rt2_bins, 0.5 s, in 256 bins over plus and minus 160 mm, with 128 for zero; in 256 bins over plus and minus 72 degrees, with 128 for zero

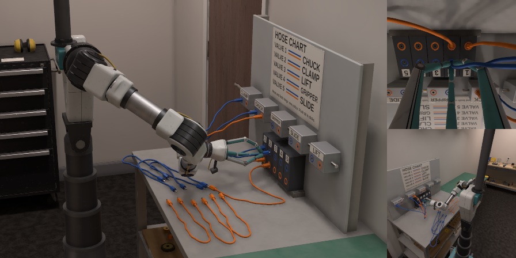R 666 -116 104, 98 -1 -18, 10 86 49, 4, tips 0 -9 200, 10 4 200, -5 2 198. Base. Camera -233 -2191 1025, 28 90 -34, 96 -29 1

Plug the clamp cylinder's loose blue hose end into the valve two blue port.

0 135 126 130 128 128 128 255 128 136 125 119 128 125 129 127 128 128 128 128
